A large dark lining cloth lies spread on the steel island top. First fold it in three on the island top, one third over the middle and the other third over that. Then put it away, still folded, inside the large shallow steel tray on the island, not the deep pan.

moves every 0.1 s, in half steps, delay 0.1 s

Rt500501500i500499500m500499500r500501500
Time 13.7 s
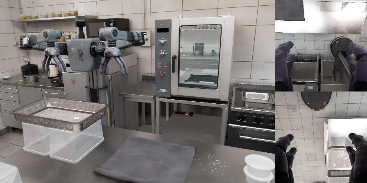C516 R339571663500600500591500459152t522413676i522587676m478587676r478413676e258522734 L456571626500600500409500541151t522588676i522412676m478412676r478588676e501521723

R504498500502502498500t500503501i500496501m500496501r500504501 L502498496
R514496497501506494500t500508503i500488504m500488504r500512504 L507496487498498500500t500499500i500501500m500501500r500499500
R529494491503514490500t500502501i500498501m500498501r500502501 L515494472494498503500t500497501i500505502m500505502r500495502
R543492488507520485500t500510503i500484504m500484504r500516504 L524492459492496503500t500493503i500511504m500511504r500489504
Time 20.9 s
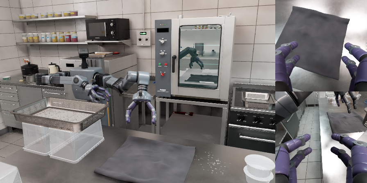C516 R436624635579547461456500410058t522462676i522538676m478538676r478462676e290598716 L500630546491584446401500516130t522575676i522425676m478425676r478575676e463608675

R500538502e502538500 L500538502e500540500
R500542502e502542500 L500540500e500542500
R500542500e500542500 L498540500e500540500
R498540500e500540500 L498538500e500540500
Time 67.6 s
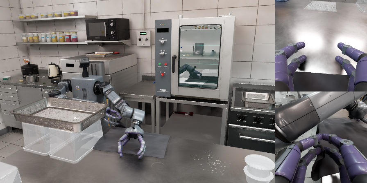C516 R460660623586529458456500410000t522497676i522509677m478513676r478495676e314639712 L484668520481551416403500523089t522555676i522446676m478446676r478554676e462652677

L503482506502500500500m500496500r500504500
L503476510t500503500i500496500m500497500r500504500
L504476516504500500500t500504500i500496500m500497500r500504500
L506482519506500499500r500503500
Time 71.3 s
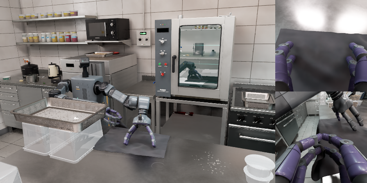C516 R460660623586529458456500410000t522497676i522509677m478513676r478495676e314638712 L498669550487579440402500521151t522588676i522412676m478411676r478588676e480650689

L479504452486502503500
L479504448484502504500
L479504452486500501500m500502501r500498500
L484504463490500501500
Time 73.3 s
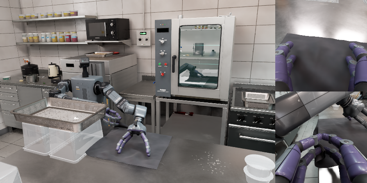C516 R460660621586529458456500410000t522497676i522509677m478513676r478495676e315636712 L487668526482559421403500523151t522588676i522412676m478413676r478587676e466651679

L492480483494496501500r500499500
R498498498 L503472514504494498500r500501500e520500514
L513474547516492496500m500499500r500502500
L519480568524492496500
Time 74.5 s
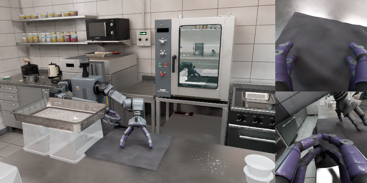C516 R459661619586530458456500410000t522497676i522509677m478513676r478495676e315635712 L492669544492576435401500512151t522587676i522412676m478413676r478587676e478653688

R488500481e502492500 L485506467490502501500
R485502471500502500500e506492499 L481506454484502502500
R485504467500504498500 L476506444480502502500
R483504468 L474504442480502502500r500499500
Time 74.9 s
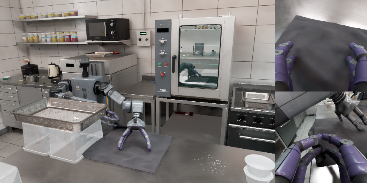C516 R456661615585529457455500411000t522497676i522509677m478513676r478495676e316634712 L489668537490570429401500514151t522587676i522412676m478412676r478588676e474654686

R482502466500504500500 L474506442480502502500e472502481
R482502466 L476506444478500502500
R485502469500502500500 L478504446478500502500m500502501
R487502473500504498500 L481506452482502502500
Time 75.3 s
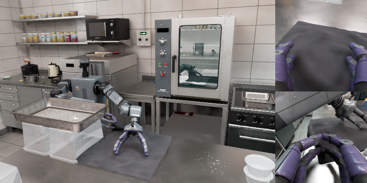C516 R453661608584529455453500412000t522497676i522509677m478513676r478495676e318637712 L484668525488558420401500515151t522588676i522412676m478412676r478587676e468654681

R490502481 L484504465486502501500
R493500489 L490504479492500501500m500502501
hold
Lm500502500
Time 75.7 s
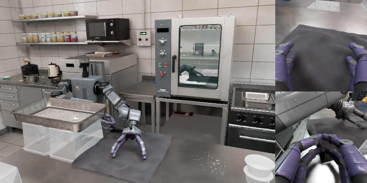C516 R451661604584528454451501413000t522497676i522509677m478513676r478495676e319640712 L482668519486552416401500516151t522588676i522412676m478412676r478587676e462653677

hold
Lm500502500
hold
hold
hold
hold
hold
Lm500501501
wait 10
Lr500499501
hold
hold
hold
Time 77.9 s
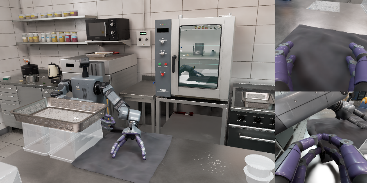C516 R451661604584528453451501413000t522497676i522509677m478513676r478495676e319640712 L482668519486552416401500516151t522588676i522412676m478413676r478587676e462654677

hold
Lr500499500
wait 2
L497504492496500500500
L497504486492498501500
L496506478486498501500
L493506473480498502500
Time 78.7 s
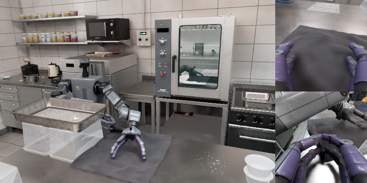C516 R451661604584528453451501413000t522497676i522509677m478513676r478495676e319640712 L481668517487549414401500515151t522588676i522412676m478413676r478587676e462654677

L493506469478498502500
L493506469478496502500
L493506475484496502500
L494506483488498501500
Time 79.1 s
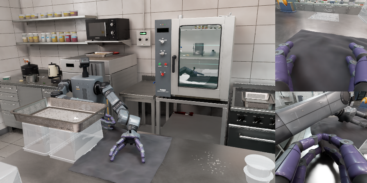C516 R451661604584528453451501413000t522497676i522509677m478513676r478495676e319640712 L480668511487536408401500514151t522588676i522412676m478413676r478588676e458655675

R500500500 L499504490
Lr500498500
hold
Lr500498501
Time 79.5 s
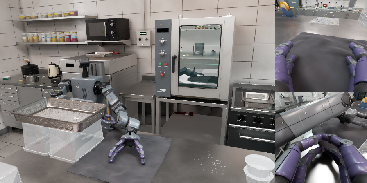C516 R451661604584528453451500413000t522497676i522509677m478513676r478495676e319640712 L480668509488531406401500513151t522588676i522412676m478413676r478588675e456655674

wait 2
Lm500499500r500498501
hold
L498502500t500499500i500501500m500500499
L500494500
L504484502502498500500t500498501i500503501m500502501r500497501
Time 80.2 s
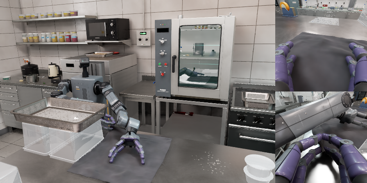C516 R451661604584528453451500413000t522497676i522509677m478513676r478495676e319640712 L479668509488531406401500513151t522587676i522412676m478413676r478587676e456655674

L509468505504496500500t500490503i500515504m500515504r500485504
L513460511504494500500t500496500i500504500m500504500r500496499
L520464516504490500500t500499500i500501500m500502500r500499500
L526476519504486500500t500493501i500511502m500511502r500490502
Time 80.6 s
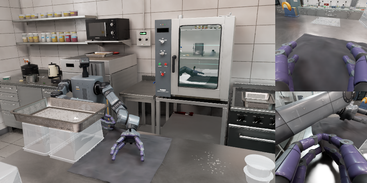C516 R451662604584528453451501413000t522497676i522509677m478513676r478495676e319640712 L481662510490533406401500511138t522580678i522422679m478423678r478577679e458654675

L532486521502482500500t500498499i500501499m500500499r500500499
L536492522502480500500t500498498i500499498m500500498r500501498
L536492522502480500500t500500498i500496497m500497497r500504497
L536492522500480500500t500497499i500500498m500501498r500499498
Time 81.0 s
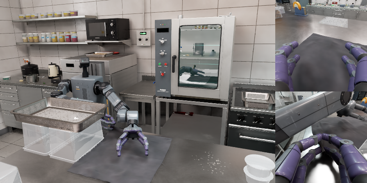C516 R451662604584528453451501413000t522497676i522509677m478513676r478495676e319640712 L489659514502536407400500498135t522578677i522424678m478424677r478576677e463658679

L537492524500480500500t500496500i500503499m500503499r500497499e520512514
L536494522502478500500t500495500i500504500m500505500r500496500e516508514
L538494522502478500500t500499501i500502501m500503501
L536494522502480500500t500492501i500513502m500513502r500487502
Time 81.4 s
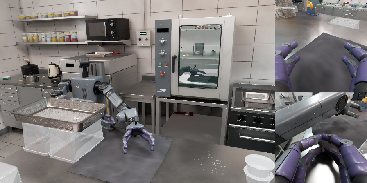C516 R451662604584528453451501413000t522497676i522509677m478513676r478495676e319640712 L498658519516537409402500482129t522573676i522425676m478426676r478575676e466661682

L536492522502480500500t500498500i500504500m500504500r500495500
L537494524502478502500t500498499i500502499m500503499r500497499
L536494522502478502500t500500499i500501499m500500499r500499499
L536494522502480500500t500498500m500503500r500496500
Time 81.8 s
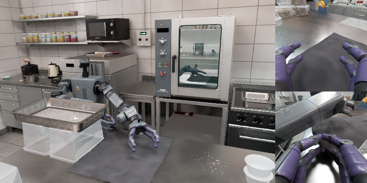C516 R451662604584528453451501413000t522497676i522509677m478513676r478495676e319640712 L507656524530539413406499467118t522569676i522432677m478434676r478567676e468662683

L538494522502480500500t500496500i500504500m500503500
L539494524502478500500t500495500i500504500m500505500r500495500
L535494527502478500500t500495500i500504500
L531496529502480500500i500504500m500505500r500496500
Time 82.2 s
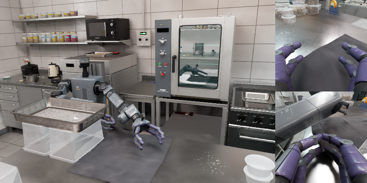C516 R451662604584528453451501413000t522497676i522509677m478513676r478495676e319640712 L516655530543540419412500453111t522565676i522435676m478437676r478563676e468662683

L528500535500480500500t500497500i500504500r500496500
L526504540500478500500t500497500i500505500m500505500r500495500e518508518
L526504542500478498500t500497500i500505500m500504500r500495500
L527502543500480498500t500491500i500505500m500505500r500495500
